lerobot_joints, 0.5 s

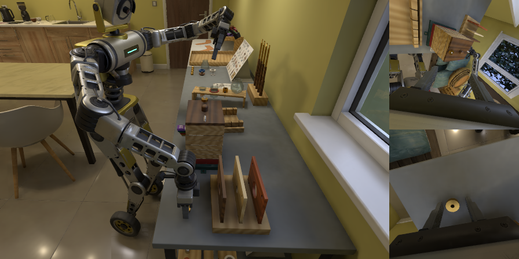R joints 74 50 -105 61 -86 61 -4, 495 -408 14, 0 0 -100, -27 96 0, 53. L joints 93 54 -71 91 -50 82 61, 457 155 409, -3 -74 -68, 34 -64 69, 75. Torso joints 433. Base. Camera 662 -854 653, -24 80 -55, 96 29 0
{"right_j1.pos": 73.6, "right_j2.pos": 50.2, "right_j3.pos": -105.3, "right_j4.pos": 61.3, "right_j5.pos": -85.5, "right_j6.pos": 60.5, "right_j7.pos": -4.1, "right_grip.pos": 48, "left_j1.pos": 92.8, "left_j2.pos": 54.4, "left_j3.pos": -70.5, "left_j4.pos": 90.9, "left_j5.pos": -50.2, "left_j6.pos": 81.9, "left_j7.pos": 60.7, "left_grip.pos": 69, "t1.pos": 433.2, "forward.pos": 0.0, "left.pos": 0.0, "turn_left.pos": 0.0}

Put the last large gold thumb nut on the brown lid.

{"right_j1.pos": 73.5, "right_j2.pos": 50.2, "right_j3.pos": -105.3, "right_j4.pos": 61.2, "right_j5.pos": -85.6, "right_j6.pos": 60.4, "right_j7.pos": -4.2, "right_grip.pos": 0, "left_j1.pos": 92.8, "left_j2.pos": 54.4, "left_j3.pos": -70.5, "left_j4.pos": 90.9, "left_j5.pos": -50.1, "left_j6.pos": 81.9, "left_j7.pos": 60.7, "left_grip.pos": 69, "t1.pos": 433.2, "forward.pos": -0.1, "left.pos": -0.1, "turn_left.pos": 0.0}
